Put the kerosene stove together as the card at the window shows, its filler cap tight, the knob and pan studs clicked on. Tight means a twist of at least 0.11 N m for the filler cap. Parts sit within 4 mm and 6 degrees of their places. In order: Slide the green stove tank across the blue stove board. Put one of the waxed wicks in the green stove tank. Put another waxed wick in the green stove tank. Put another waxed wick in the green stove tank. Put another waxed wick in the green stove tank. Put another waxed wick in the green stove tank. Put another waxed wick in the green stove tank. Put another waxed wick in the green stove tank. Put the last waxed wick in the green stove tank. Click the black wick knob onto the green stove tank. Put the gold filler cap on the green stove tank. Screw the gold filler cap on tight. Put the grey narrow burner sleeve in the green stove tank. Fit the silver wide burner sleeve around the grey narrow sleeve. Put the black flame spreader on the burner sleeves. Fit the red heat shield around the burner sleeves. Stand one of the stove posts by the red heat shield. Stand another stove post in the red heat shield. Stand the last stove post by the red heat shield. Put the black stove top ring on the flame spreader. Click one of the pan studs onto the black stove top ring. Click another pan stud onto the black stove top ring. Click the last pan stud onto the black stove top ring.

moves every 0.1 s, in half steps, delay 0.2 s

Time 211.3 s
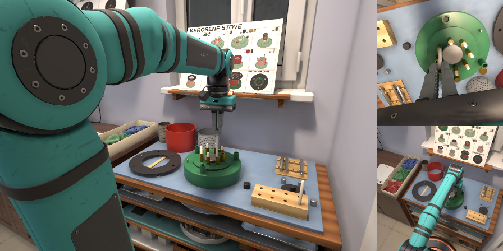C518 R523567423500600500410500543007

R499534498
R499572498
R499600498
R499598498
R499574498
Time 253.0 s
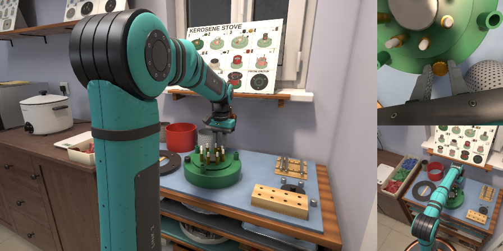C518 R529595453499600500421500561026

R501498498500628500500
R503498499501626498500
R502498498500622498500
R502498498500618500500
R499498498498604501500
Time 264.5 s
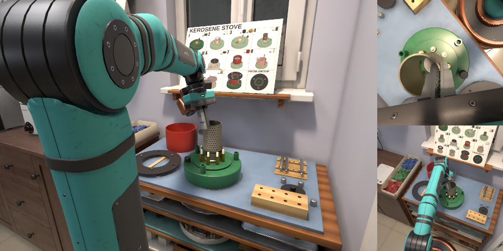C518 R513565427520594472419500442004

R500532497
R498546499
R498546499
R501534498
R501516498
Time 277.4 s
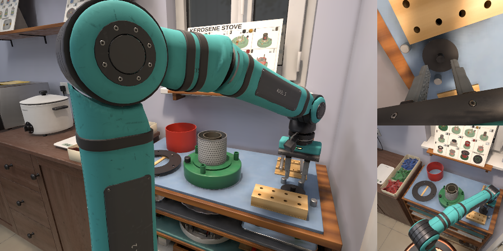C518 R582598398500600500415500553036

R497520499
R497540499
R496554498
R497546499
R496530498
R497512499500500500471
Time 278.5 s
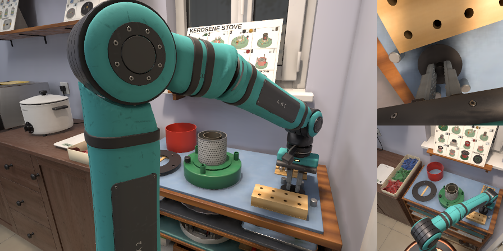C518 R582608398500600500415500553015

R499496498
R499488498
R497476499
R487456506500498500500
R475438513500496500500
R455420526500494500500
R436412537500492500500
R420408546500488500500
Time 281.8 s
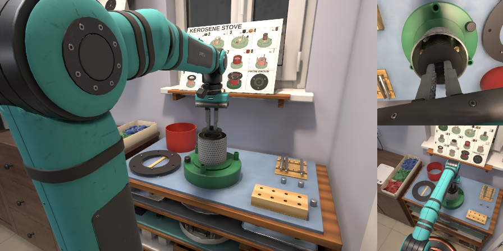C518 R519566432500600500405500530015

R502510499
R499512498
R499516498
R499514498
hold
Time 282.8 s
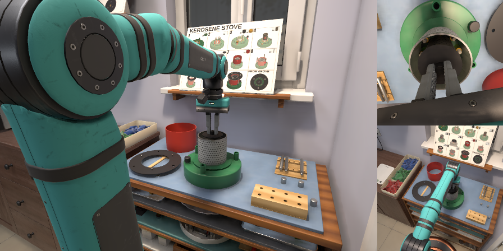C518 R519570432500600500405500530018

R497496499
R497484499
R496470501500498500500
R485456513500486500500
R468452531500472500500
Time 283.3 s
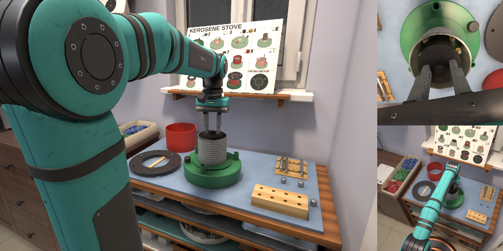C518 R519569433500600500405500530032

R444468558502452499500
R424492579500436500500
R413512592500424500500
R412520598500416500486
R416526598502412500500
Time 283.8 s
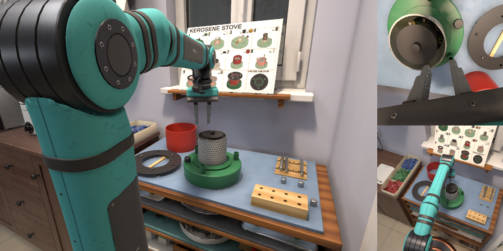C518 R509563444500600500400500498032

R420530600502412500500
R423536600501412503500
R426538601499414502500
R431542600500422500500
R438546592501432501500
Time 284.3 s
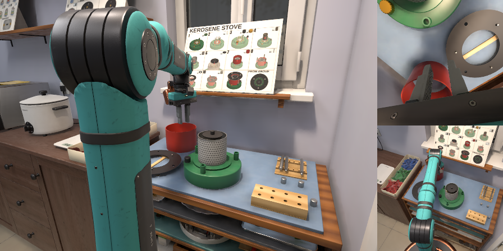C518 R492568464501600500419501442026

R454546570501450502500
R471542546501466502500
R487526521501482502500
hold
R500500500
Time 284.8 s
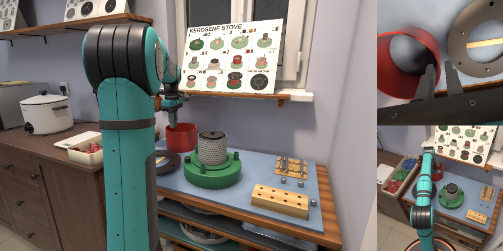C518 R480579483501600500455500411018

hold
hold
R499520498
R499540498
R500554500
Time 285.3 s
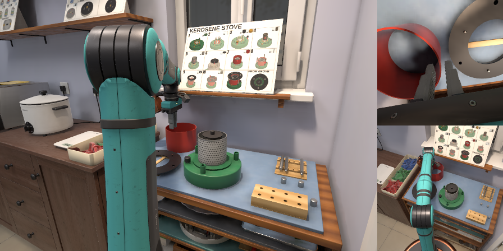C518 R479581484500600500458500409018

R502548499
R501530497
R501512497502500499482
hold
hold
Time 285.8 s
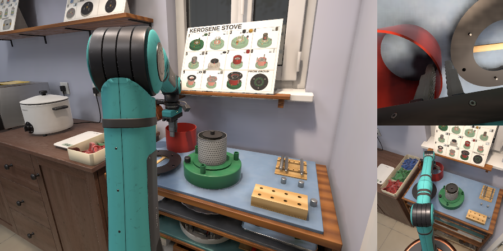C518 R479591484500600500458500409018

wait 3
R499494498
R499486498
R500474496
R500454491
R501432484502502499500
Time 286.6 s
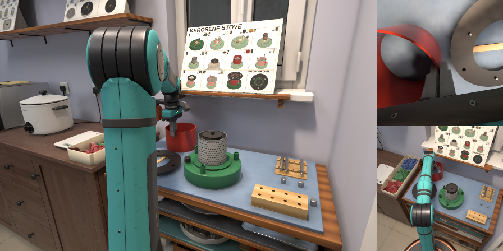C518 R479590484500600500458500409003

R499408470502516499500
R500394452500534500500
R499388436500552500500
R499390427502562499500
R501394421502570499500
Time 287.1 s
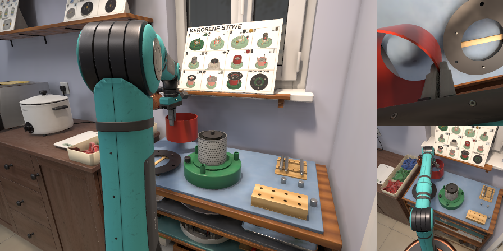C518 R479573478500600500447500415003

R505398417502576499500
R515402413500580500500
R524408409500580500500
R540420406500580500500
R556436406501578498500
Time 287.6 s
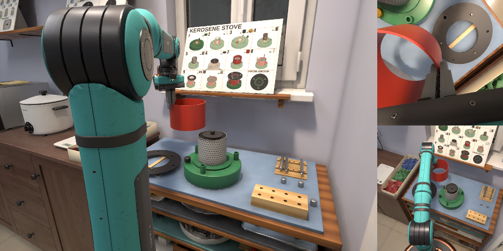C518 R480553462500600500412500452003

R577466412500574498500
R590498424500568498500
R580542442500556498500
R560578462500542498500
R533604479500524498500
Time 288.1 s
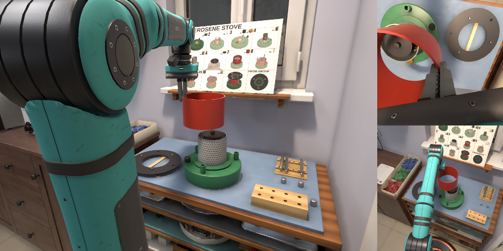C518 R495542442499600500401499515003

R514608490
R503592495
R501568497
R501538497
hold
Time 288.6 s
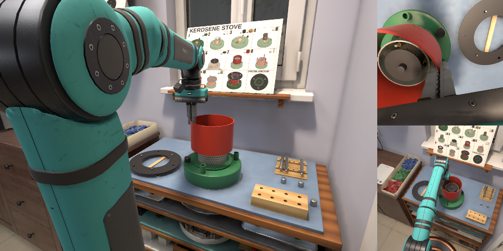C518 R501563438499600500404499529003

hold
hold
R499508498499500498500
R499522498499500496500
R499532498
R499532498
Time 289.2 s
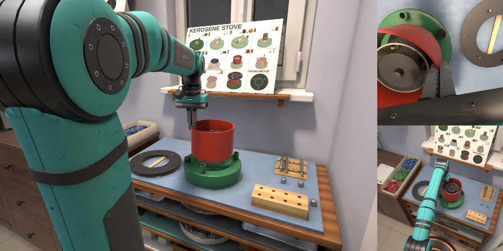C518 R501567438500600500404500529003

R499526498
R499520498
R499518498
R499516498
R501510498
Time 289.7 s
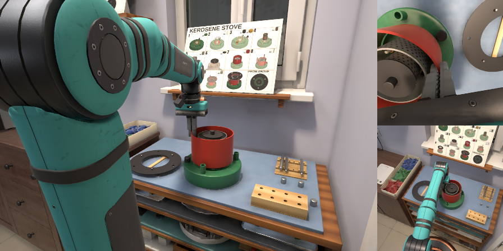C518 R501574438501600500404501529003

R501504498
hold
R499498498
hold
R499500498500500500515
R499500498500500500509
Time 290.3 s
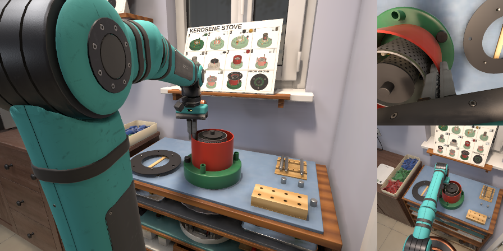C518 R501577438501600500404501529003

hold
hold
R499496498
R499488498
R499478498
R499466498
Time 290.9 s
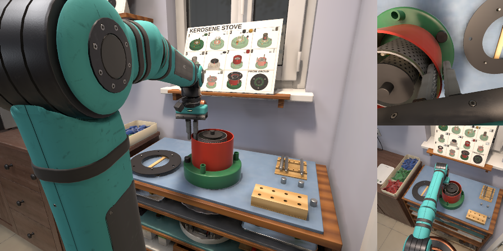C518 R501577438501600500404501529012

R503456497
R515444493502500499500
R536436487504500501500
R567444481510498505500
R597462474516496510500
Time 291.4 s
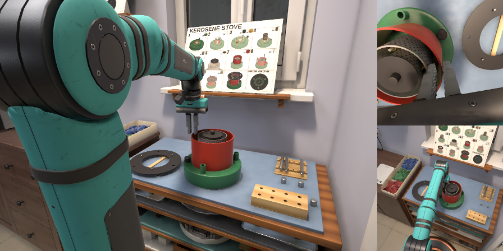C518 R502570438501600500404501529012

R615484471520496511500
R620500469524498510512
R620512470527500507500
R620520468530502504500
R618526469533504499500
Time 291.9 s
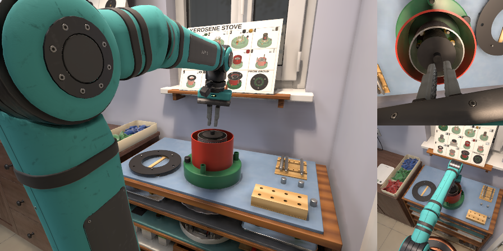C518 R522563433494599512404491527022

R618532468534506495500
R618538468532510489500
R620544467531512485500
R618548469528514482500
R618552467525516480500
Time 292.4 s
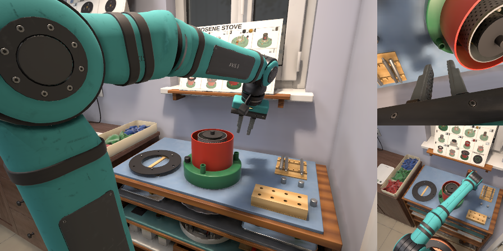C518 R549569426494593536405484527024

R615554465523518478500
R615556464520520477500
R611562467515520476500
R609568471510520477500
R600574485506516482500
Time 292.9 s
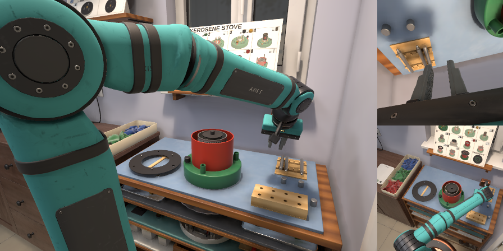C518 R575580419512584553407491535024

R586576497503512488500
R562568510
R541554515
R518532513
hold
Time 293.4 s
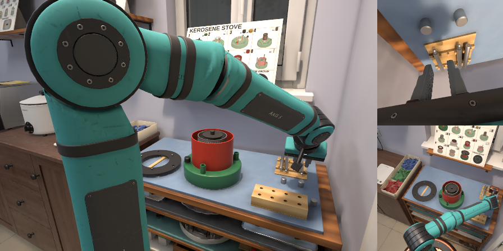C518 R597596417527579555411499545024

hold
hold
hold
hold
hold
hold
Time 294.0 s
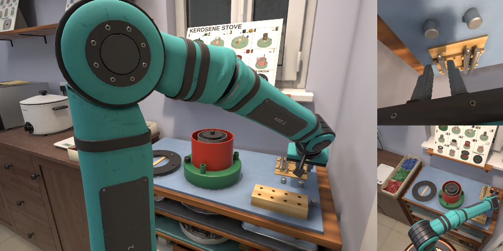C518 R599601418528579555411500545024

R498498501
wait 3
R504514512
R509530522
R513542529
R511538526
R505522515
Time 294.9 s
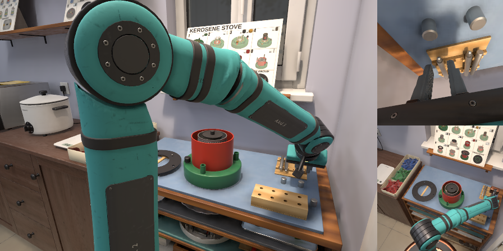C518 R600603420528579555411500545024

R501508506500502500476
hold
hold
hold
hold
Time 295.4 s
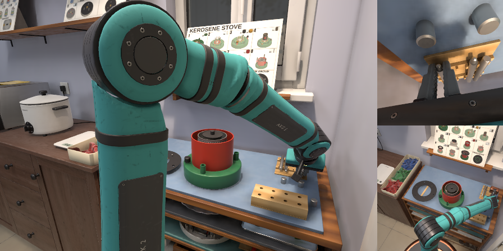C518 R601608424528579554411500546011

hold
R499496498
R499484498
R497468499501500502500
R488446502505506513500
R475428504509514529500
R459410508512526548500
R446400510513534564500
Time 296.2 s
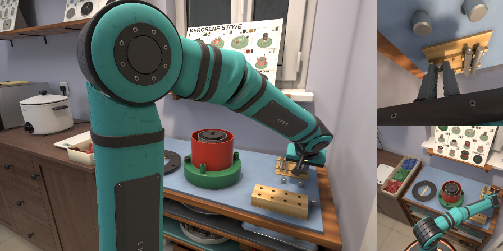C518 R601602424526579555412495548011

R436400512513538572500
R434404511509538577500
R433410510503536577500
R432414512497536578500
R432418512492536578500
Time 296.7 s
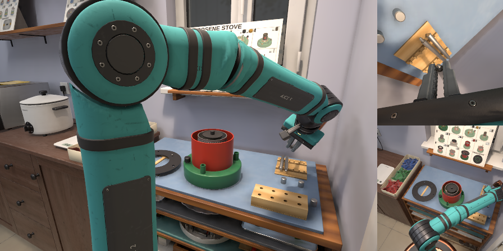C518 R588582426500581558442452566011

R430422511487534579500
R427424512480532576500
R424428513476530574500
R418430514471530571500
R410436513467528570500
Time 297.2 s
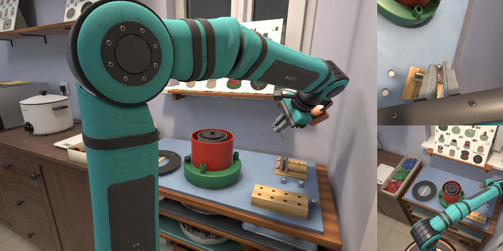C518 R573564429469577555496441581011

R399448517461524568500
R392466519458522565500
R391498520456518558500
R401524517459514550500
R433542512470510535500
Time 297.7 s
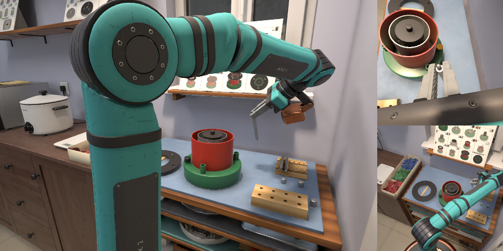C518 R552553433441568544537475589011

R465544506481506520500
R489530501
R496514500
R497502499
hold
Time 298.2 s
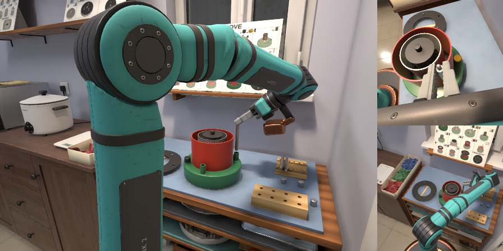C518 R541561435430562536546500589011

hold
R500500500
R498504501
R498512501
R497518499
R499514498
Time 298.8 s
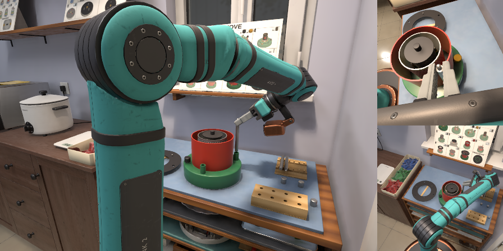C518 R541562435430562536546500589011

hold
hold
hold
R497512499
R497528499
R497534499
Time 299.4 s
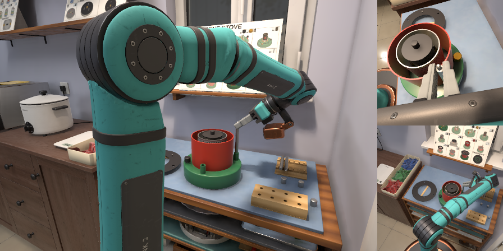C518 R541564435430562536546500589011

R499528498
R499514498
hold
hold
hold
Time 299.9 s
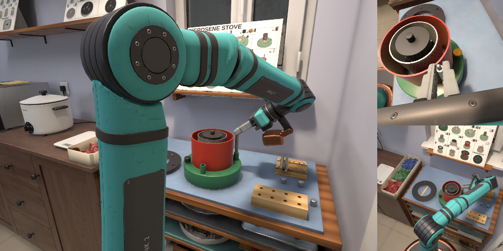C518 R541570435430562536546500589011

R497498499500500500515
R497498499500500500508
hold
R501496497
R512488492
R524478485504498498500
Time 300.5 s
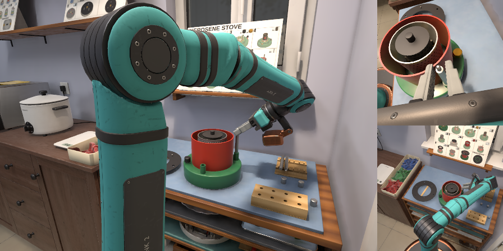C518 R541570435430562536546500589019

R544468475515494486500
R560466467528488472500
R571476458540482455500
R574494454547478445500
R571510452547474437500
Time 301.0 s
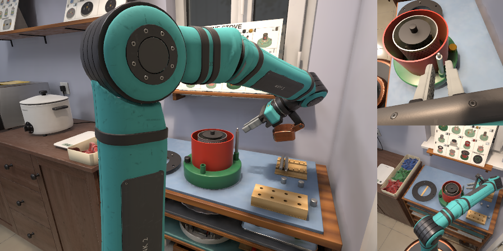C518 R550565430435565540541486590019

R568522454545472432500
R565530458540470430500
R559538461536468427500
R557546468529466427500
R553552471524466425500
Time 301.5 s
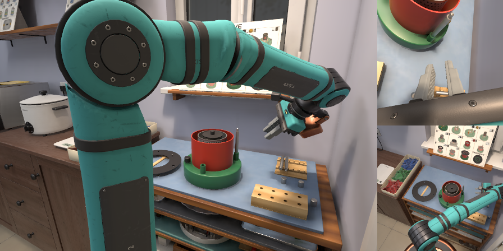C518 R566569420459574553503443582019

R548558478520464422500
R545564483516464421500
R540568491510462420500
R538574498505462420500
R534578510500462424500
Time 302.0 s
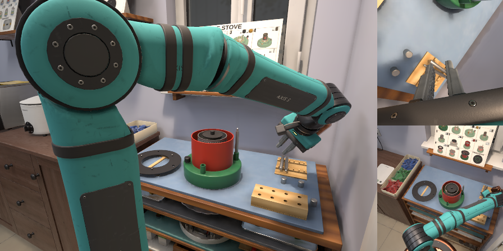C518 R576580415486579559453442566019

R531576521495466427500
R524566527492472441500
R517550527493480455500
R508530519496488475500
hold
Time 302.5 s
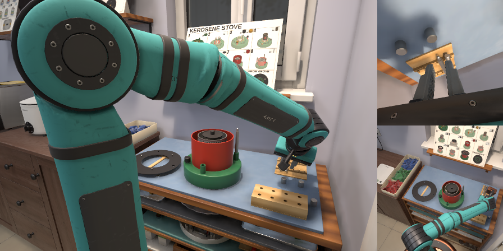C518 R585598419516579559412484545019

hold
hold
R504514514
R509532524
R511544532
R509540529
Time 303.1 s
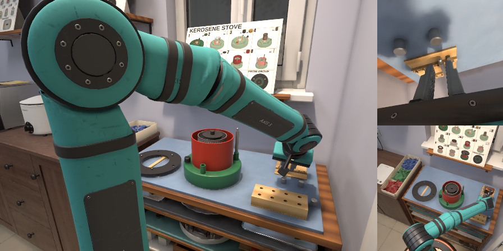C518 R586601421520579559410491542019

R504524518
R502508508502502499481
hold
hold
hold
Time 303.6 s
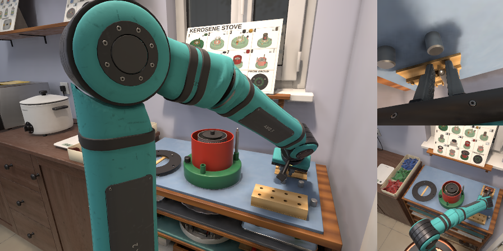C518 R588609426520579559410491543016

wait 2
R498498496
R495498489
R490498483
R488498479
R488498479
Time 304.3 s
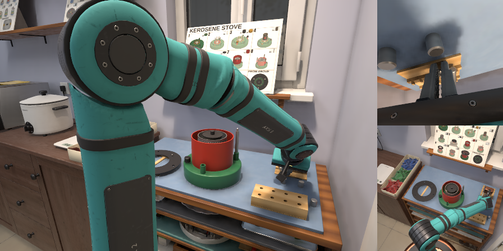C518 R588609425520578559410491543006

R492498484
R496498491500500500514
R499498498500500500513
hold
hold
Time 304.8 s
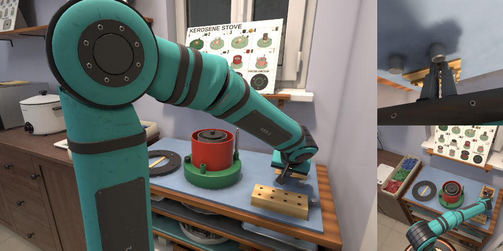C518 R586609422520578559410491543006

R497496499
hold
hold
hold
R503498507
R508496516
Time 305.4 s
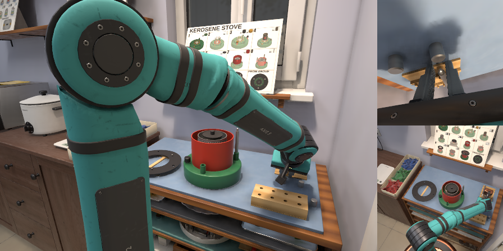C518 R586609422520578559410491543019

R508496521
R506496517
R503496510
R502498504499500498481
hold
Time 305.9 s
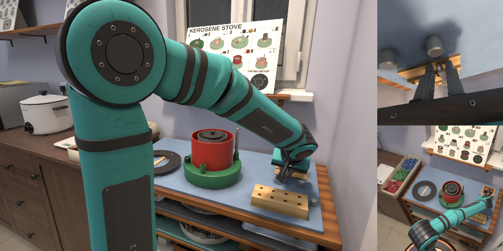C518 R588608426520578559410491543019

hold
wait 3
R497496499
R497484499
R496468500
R491444504
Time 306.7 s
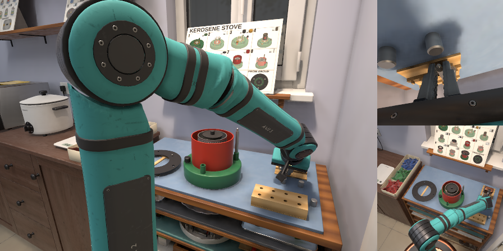C518 R588608426521578558410492543011

R480426510500498500500
R461410516497490499500
R442404523490480498500
R428402529483464497500
R418406532476452495500
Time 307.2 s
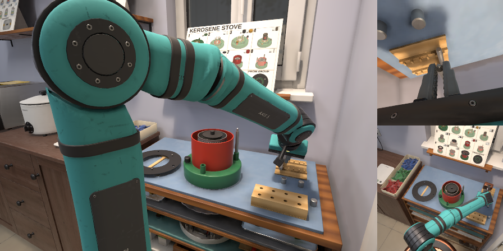C518 R585597428520579558409492542011

R414410533468440494500
R411412532462434492500
R410414532459430489500
R410418528457430487500
R411418526453430482500
